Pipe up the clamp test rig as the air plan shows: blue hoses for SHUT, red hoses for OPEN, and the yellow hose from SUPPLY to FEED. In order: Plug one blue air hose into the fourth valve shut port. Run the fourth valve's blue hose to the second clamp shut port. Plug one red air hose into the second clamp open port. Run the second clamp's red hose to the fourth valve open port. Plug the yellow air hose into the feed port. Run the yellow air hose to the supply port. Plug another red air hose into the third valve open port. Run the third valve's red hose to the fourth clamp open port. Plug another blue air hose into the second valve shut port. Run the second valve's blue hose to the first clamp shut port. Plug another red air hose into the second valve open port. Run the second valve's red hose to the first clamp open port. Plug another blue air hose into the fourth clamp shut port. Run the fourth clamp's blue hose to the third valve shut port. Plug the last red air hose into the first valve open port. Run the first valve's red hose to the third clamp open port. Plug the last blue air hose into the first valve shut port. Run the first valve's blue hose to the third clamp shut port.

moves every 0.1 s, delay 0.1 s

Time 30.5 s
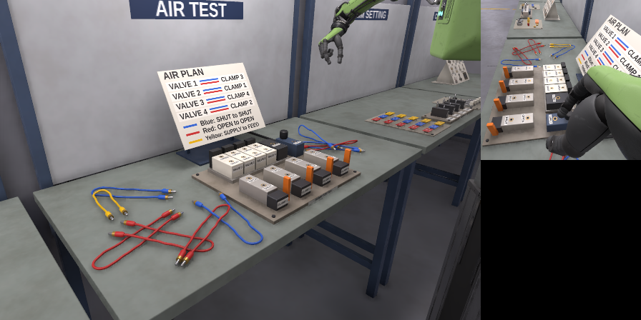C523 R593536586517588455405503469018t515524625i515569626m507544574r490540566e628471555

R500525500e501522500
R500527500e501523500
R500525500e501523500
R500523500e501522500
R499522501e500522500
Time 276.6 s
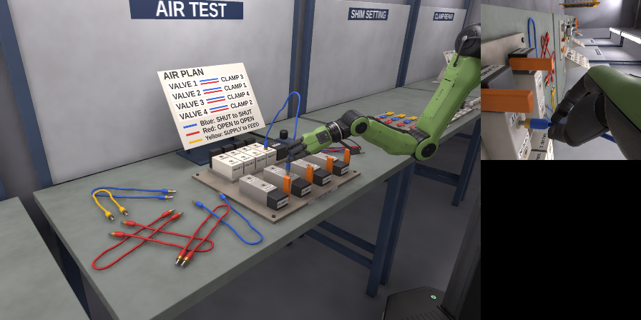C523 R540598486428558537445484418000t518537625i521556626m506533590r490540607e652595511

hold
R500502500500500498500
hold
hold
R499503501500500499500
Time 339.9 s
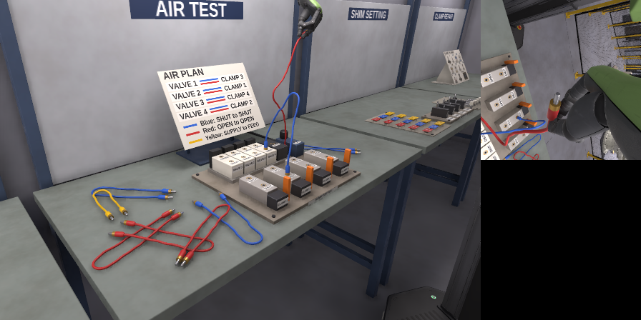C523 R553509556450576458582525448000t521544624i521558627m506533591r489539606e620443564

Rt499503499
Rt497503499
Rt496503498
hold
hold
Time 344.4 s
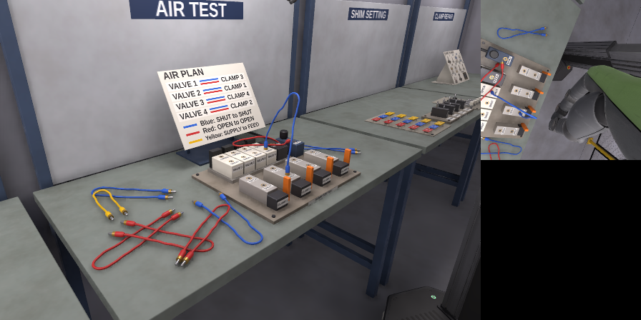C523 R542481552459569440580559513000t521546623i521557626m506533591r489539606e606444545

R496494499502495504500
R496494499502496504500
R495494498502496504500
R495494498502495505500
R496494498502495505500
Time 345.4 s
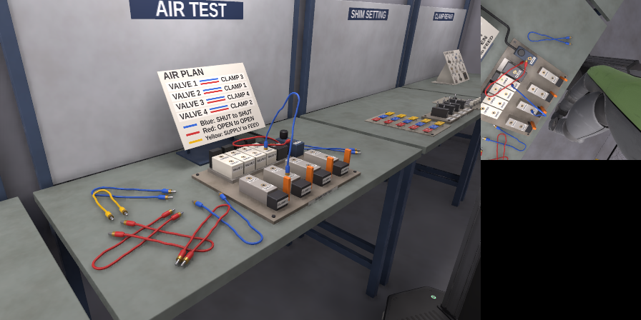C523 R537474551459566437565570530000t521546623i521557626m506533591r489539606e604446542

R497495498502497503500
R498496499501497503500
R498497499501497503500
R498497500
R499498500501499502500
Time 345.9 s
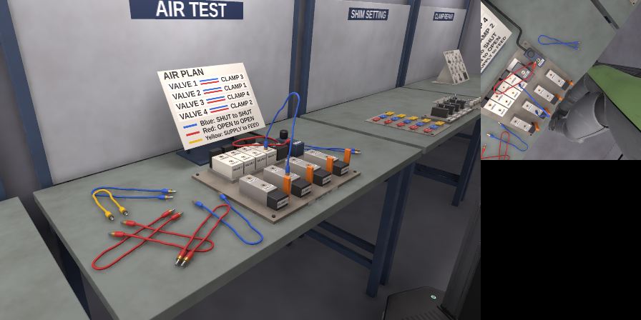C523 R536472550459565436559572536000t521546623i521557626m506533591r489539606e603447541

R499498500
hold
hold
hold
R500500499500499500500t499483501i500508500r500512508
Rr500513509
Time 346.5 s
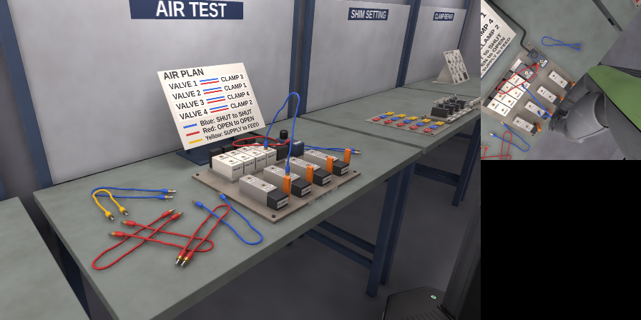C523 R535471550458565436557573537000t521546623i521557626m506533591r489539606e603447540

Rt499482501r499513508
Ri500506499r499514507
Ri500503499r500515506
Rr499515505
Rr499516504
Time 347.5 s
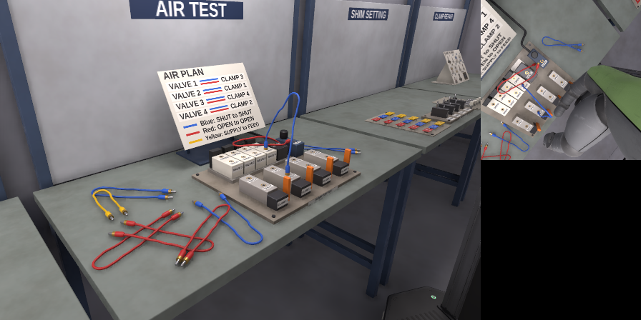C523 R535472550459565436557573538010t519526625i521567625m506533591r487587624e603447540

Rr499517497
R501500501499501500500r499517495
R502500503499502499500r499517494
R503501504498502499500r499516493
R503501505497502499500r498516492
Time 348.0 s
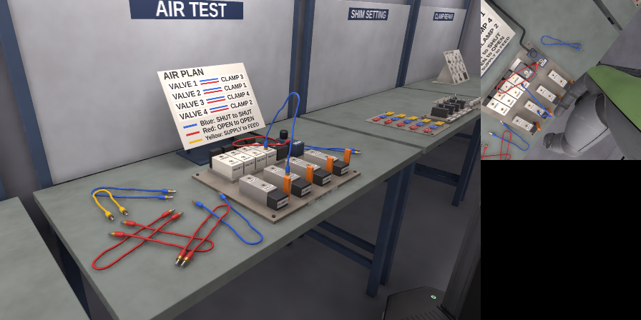C523 R536472551458565436558573536010t519525625i521567625m506533591r485614619e603447541

R504501506496503499500r498515490
R505502507495503499500r498514489
R507503509494504499500r499513489
R508503510494505499500
R510504511492505499500r500506495
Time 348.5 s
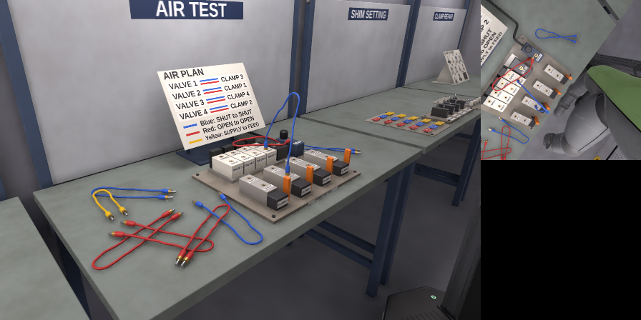C523 R538473554456560433561575526010t519525625i521567625m506533591r483638603e607442546

R511505512491506499500r500503497
R512507513489508500500r500502498
R512508512488509500500
R513510512487509501500
R511512511486510503500
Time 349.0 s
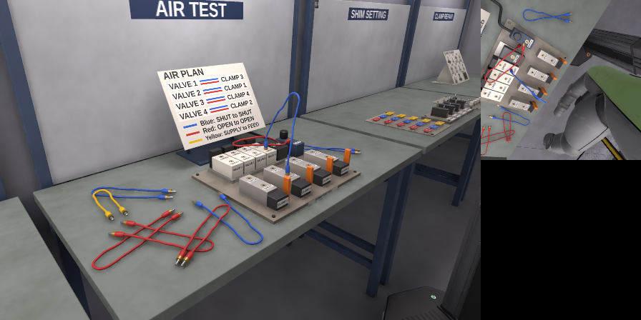C523 R543476561447547429564577504010t519525625i521567625m506533591r483645598e617438557

R508513508485511504500
R505513507486511504500
R501514505487512505500
R498515503487512505500
R495515502488513505500
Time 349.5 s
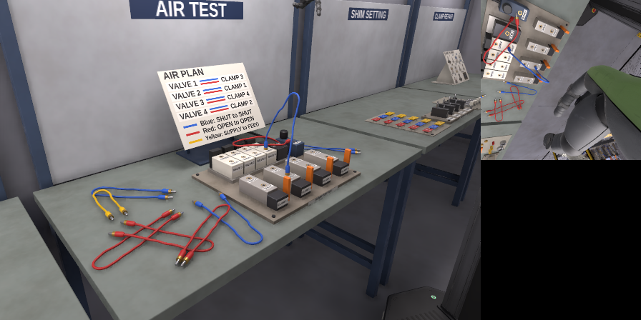C523 R546482566431524432556577470010t519525625i521567625m506533591r483645598e631441573

R492514501489513505500
R490513500490513505500
R489513500491514504500
R488512500492514503500
R487511500493513503500
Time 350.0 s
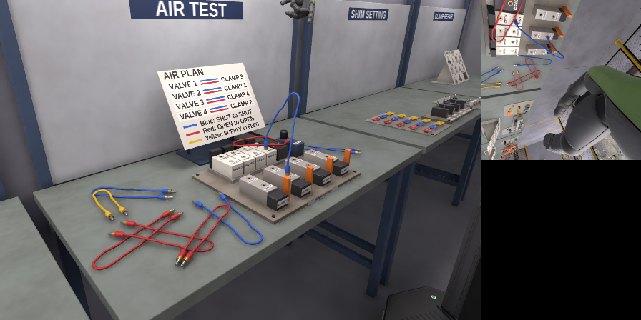C523 R541489567414505449538572443010t519525625i521567625m506533591r483645598e640451582

R487511500493513503500
R488510500494513503500
R488509501495513502500
R488508502495513502500
R489508502495513502500
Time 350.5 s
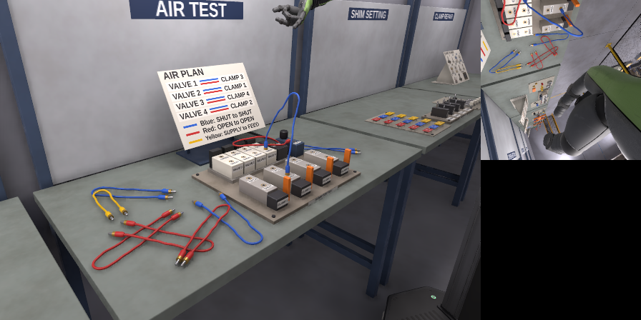C523 R534494568404495472518566427010t519525625i521567625m506533591r483645598e644460585

R490507502496513501500
R491507502497513501500
R492507503497513501500
R493506504497513501500
R494506504497513501500
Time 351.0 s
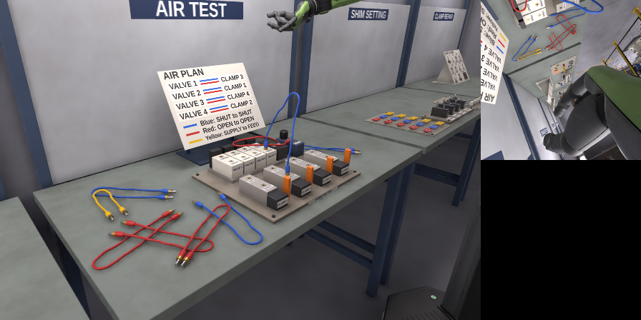C523 R528498571400491497497560420010t519525625i521567625m506533591r483645598e646466586

R495506504497513501500
R496505504497513501500
R498505505497513500500
R499504506497513500500
R500504506497513501500
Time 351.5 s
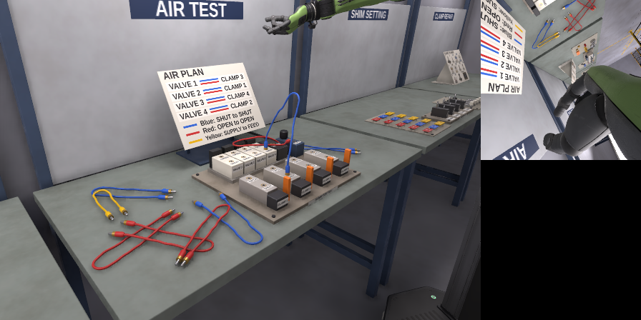C523 R526501574403491522476556420010t519525625i521567625m506533591r483645598e648470587

R501503506498513501500
R503503506498513500500
R504503507498513500500
R505504507498513501500
R506503507497513501500
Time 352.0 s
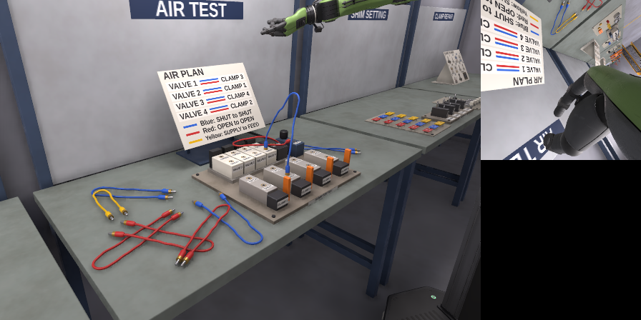C523 R527503579412491546457552426010t519525625i521567625m506533591r483645598e648473587

R508502507497513500500
R509501507498513500500
R510501507498513501500
R511501507497514501500
R513502507497514501500
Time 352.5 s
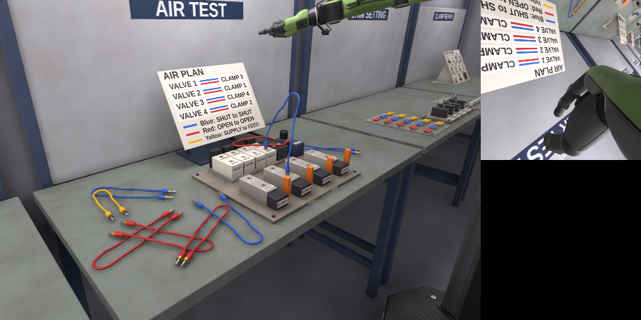C523 R532505584426493567439548437010t519525625i521567625m506533591r483645598e649476587

R514501507497514501500
R515501507497514502500
R516500507497514502500
R518500506496514502500
R519500506496514503500
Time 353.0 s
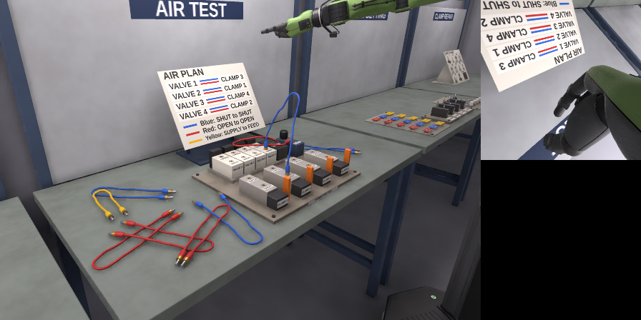C523 R540506589446496584423543453010t519525625i521567625m506533591r483645598e650480587

R520501506495515503500
R521501505495516503500
R522500505495516504500
R522500505494516504500
R522501504493516505500
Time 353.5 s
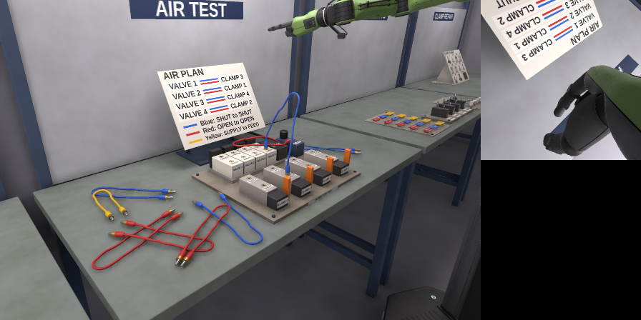C523 R552506593472503596410534473010t519526625i521567625m506533591r483645598e650483587

R522502504492516506500
R521502504492516507500
R519503505492516507500
R517503505492515508500
R515504505492515509500
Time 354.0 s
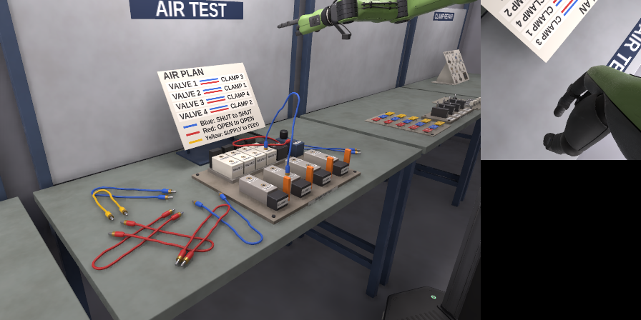C523 R565508595500516599402521497010t519526625i521567625m506533591r483645598e650490585

R514504505492514509500
R512505505492514509500
R510505506492514510500
R508505506492514510500
R507505507493514510500
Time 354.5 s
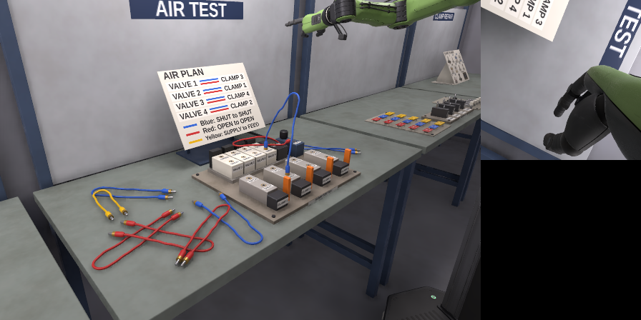C523 R572512598522533592402505522010t519526625i521567625m506533591r483645598e649494583

R506506507493514511500
R504506508493513511500
R503507508493513511500
R503507509494514511500
R502507509494514511500
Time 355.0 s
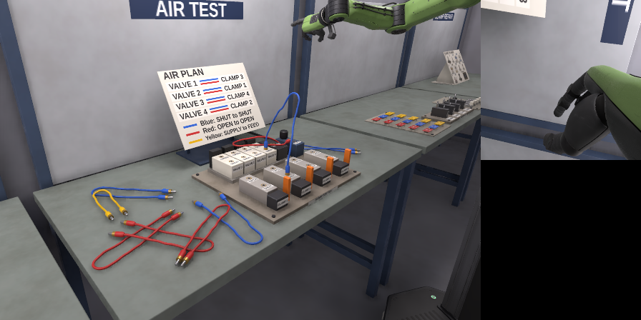C523 R575516601536552578412491546010t519526625i521567625m506533591r483645598e647498581

R501507509494513512500
R501508509495513511500
R501507510495514511500
R501507510495514512500
R501508510496514512500
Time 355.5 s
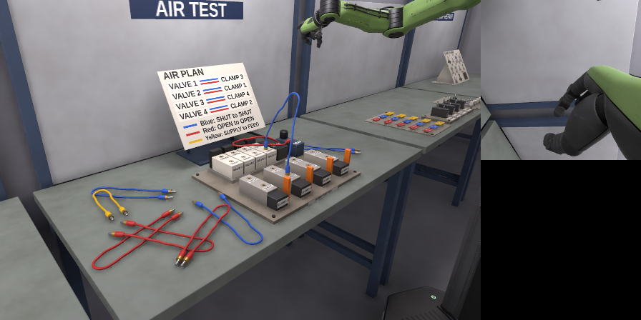C523 R576521606541568561431480569010t519526625i521567625m506533591r483645598e644501579

R501508510496513511500
R500505506498508506500
R500501501
hold
hold
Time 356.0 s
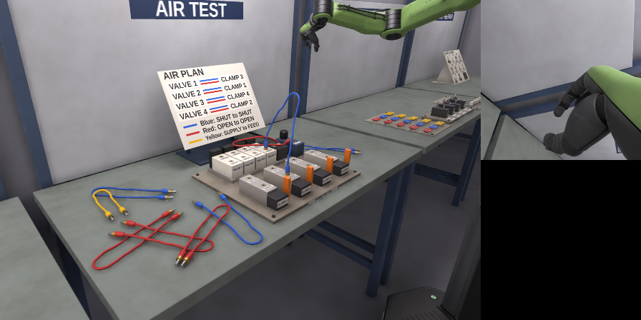C523 R576524609540577549448476582010t519526625i521567625m506533591r483645598e642503577

R501503504499506505500
R501507509497513510500
R500509510496515511500
R500508510497515511500
R501508510498515511500
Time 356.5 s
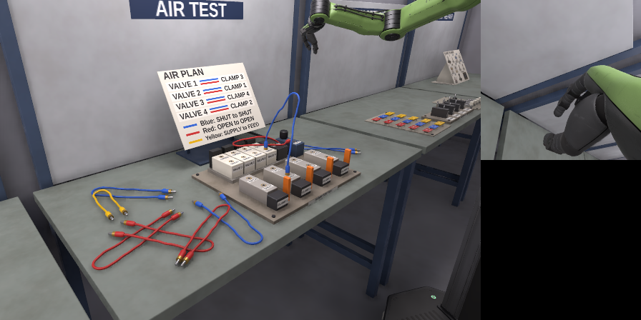C523 R576527612538583540464474589010t519526625i521567625m506533591r483645598e640504576

R502508509498515511500
R502508509498515511500
R502508509499515510500
R502508509499515510500
R502507508499516510500
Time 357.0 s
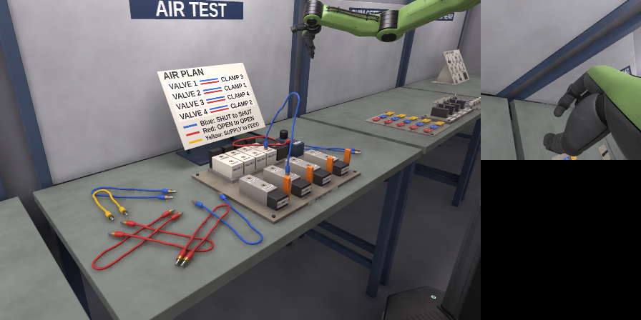C523 R577532617530592526496473596010t519525625i521567625m506533591r483645598e637504573

R503507507499516510500
R503507507500516510500
R503507507500516510500
R504507506500516509500
R504506505500517509500
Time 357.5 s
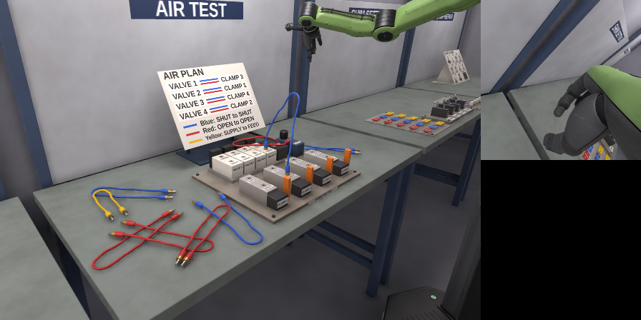C523 R577536621518597517531478593010t519526625i521567625m506533591r483645598e633504571

R504506504501517509500
R504506504501516508500
R505506504501517508500
R505506503501517508500
R505505503501517507500
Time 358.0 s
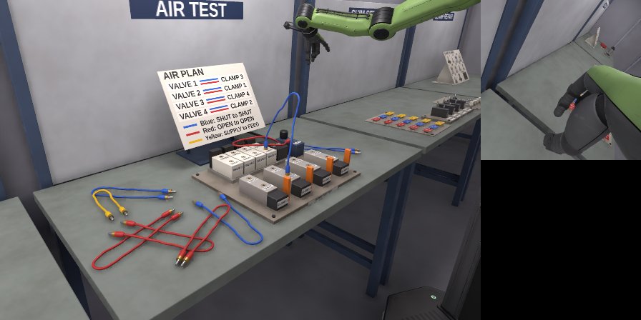C523 R579540623507599514562485577010t519525625i521567625m506533591r483645598e629502569

R506505502502517507500
R506505501502517506500
R506504500502517506500
R506503499502517506500
R506503499502516505500
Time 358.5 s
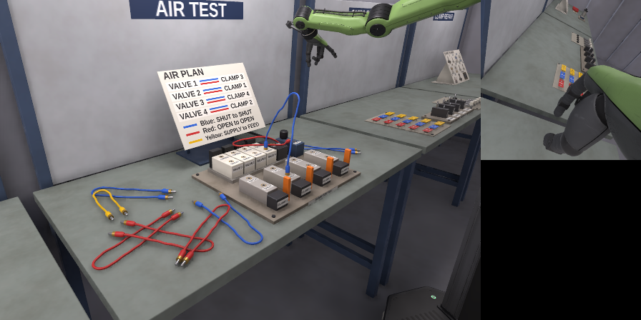C523 R582543625499599516585492553010t519526625i521567625m506533591r483645598e625499567

R506503498502515504500
R506503498502515504500
R505503498502514503500
R505502498502512503500
R505501497501512502500
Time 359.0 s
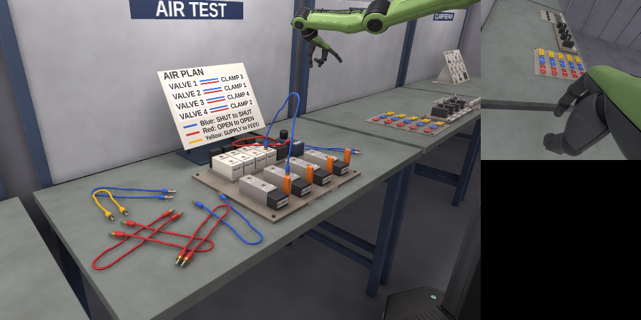C523 R584544624496598520597498526010t519526625i521567625m506533591r483645598e622496565

R505501497501511502500
R504502497502510502500
R504501497502509501500
R504500497501508501500
R504500497501507501500
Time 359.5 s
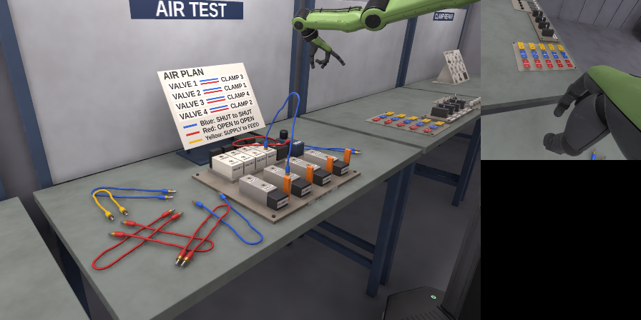C523 R587545623497597524600501506010t519525625i521567625m506533591r483645598e620494565

R503500498501507501500
R503501498501506500500
R502500498501504500500
R502500498500504500500
R502500498500503500500
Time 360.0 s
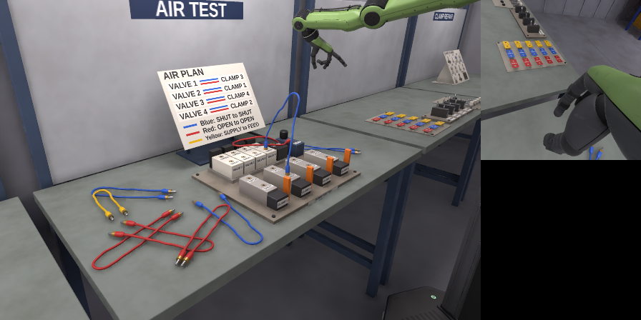C523 R588546622499597526600502494010t519526625i521567625m506533591r483645598e619492564

R501499499500502500500
hold
hold
hold
B502500502
